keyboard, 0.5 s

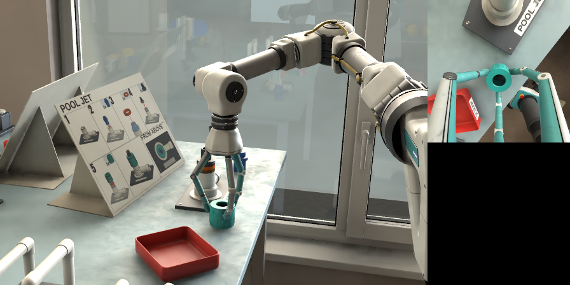R 31 597 1307, 0 100 0, 98 0 -22, 49, tips 0 -31 198, 28 16 199, -26 15 198. Base. Camera 638, 1 31 95, 100 -2 0

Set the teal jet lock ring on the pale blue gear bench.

> d1 f3 w1 x15
